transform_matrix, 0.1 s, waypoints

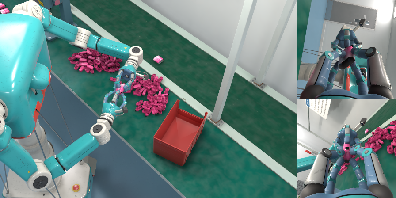R 420 83 160, 26 97 4, -15 8 -99, 19, tips 0 -14 122, 18 0 122, 0 18 123, -15 0 123. L 431 120 160, -26 -96 -3, 78 -23 58, 34, tips 0 22 122, 12 0 122, 0 -25 121, -13 0 123. Camera 539 -938 1376, 1 64 -77, 100 2 3
right matrix: 0.955 -0.150 0.256 0.420 -0.247 0.078 0.966 0.083 -0.165 -0.986 0.037 0.160; gripper: 0.019; thumb: 0.000 -0.014 0.122; index: 0.018 0.000 0.122; middle: 0.000 0.018 0.123; ring: -0.015 0.000 0.123
left matrix: 0.561 0.784 -0.265 0.431 -0.131 -0.231 -0.964 0.120 -0.817 0.576 -0.027 0.160; gripper: 0.034; thumb: 0.000 0.022 0.122; index: 0.012 0.000 0.122; middle: 0.000 -0.025 0.121; ring: -0.013 0.000 0.123

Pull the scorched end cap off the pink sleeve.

right matrix: 0.949 -0.157 0.272 0.420 -0.262 0.080 0.962 0.078 -0.173 -0.984 0.035 0.159; gripper: 0.002; thumb: 0.000 0.012 0.103; index: -0.019 0.000 0.092; middle: 0.000 -0.020 0.091; ring: 0.022 0.000 0.091
left matrix: 0.563 0.785 -0.259 0.433 -0.128 -0.227 -0.965 0.124 -0.817 0.576 -0.027 0.160; gripper: 0.019; thumb: 0.000 -0.006 0.104; index: -0.024 0.000 0.090; middle: 0.000 0.010 0.098; ring: 0.025 0.000 0.089
